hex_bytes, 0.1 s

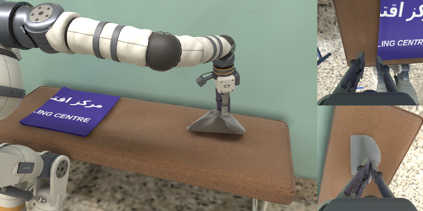R 215 517 857, 13 99 9, 6 8 -99, 5. L -580 527 1087, 7 99 -11, 95 -10 -30, 30. Camera 664, 0 50 86, 100 1 0

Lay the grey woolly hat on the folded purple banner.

7AC76B70D800800800FFF8007FF800800800800C05
